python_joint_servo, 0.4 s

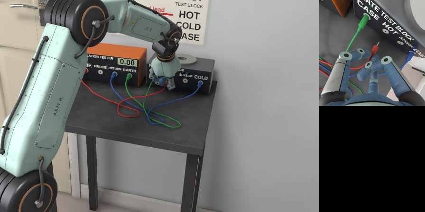R joints 8 12 87 21 43 52, 631 -22 857, 46 16 -87, 33 -95 0, 12, tips 0 -10 140, -18 -10 95, -1 11 143. Torso joints 5. Camera -393 -497 1366, 80 38 -47, 46 -89 6
arm.servo_j([0.135, 0.204, 1.510, 0.367, 0.753, 0.899])
arm.gripper.move(0.012)
arm.move_thumb(0.000, -0.010, 0.140)
arm.move_index(-0.018, -0.010, 0.095)
arm.move_middle(-0.001, 0.011, 0.143)
torso.move(0.005)

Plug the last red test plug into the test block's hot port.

arm.servo_j([0.120, 0.260, 1.434, 0.349, 0.761, 0.930])
arm.gripper.move(0.000)
arm.move_thumb(0.000, 0.002, 0.133)
arm.move_index(-0.018, -0.010, 0.096)
arm.move_middle(0.006, -0.010, 0.133)
